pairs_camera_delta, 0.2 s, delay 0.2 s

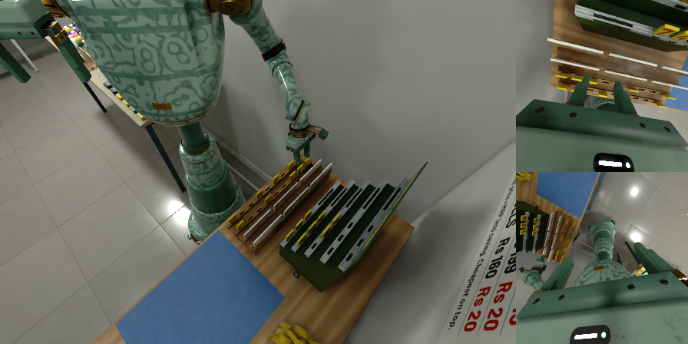R -381 -181 439, 3 57 82, -100 -1 5, 110. L 169 -52 900, 20 69 69, -70 60 -39, 43. Base. Camera 959, -3 -57 -82

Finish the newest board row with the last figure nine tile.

R: position x=+0 y=+0 z=+0 rotation rx=-0.1 ry=+0.0 rz=+0.0 | L: position x=+13 y=-10 z=+97 rotation rx=-0.1 ry=+0.0 rz=+0.0 | base forward=+0 left=+0 turn_left=+0.0
